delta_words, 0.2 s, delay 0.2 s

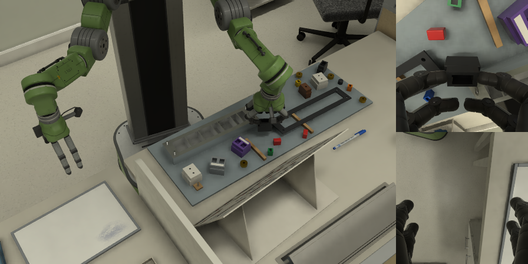R -421 1037 868, 0 100 0, 60 0 -80, 126, tips 18 -74 147, 18 74 147, -18 74 147, -18 -74 147. L 195 1057 1015, -1 97 24, -100 0 -4, 32, tips 18 24 131, 18 -24 131, -18 -11 127, -18 11 127. Base. Camera 1129, -1 74 67, 100 2 0

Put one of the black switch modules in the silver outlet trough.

R right 0i500500500m500500500r500500500 L left 24 up 19 away 15 cw 29 close 14t500497498i500505498m500492503r500508503 B500500500
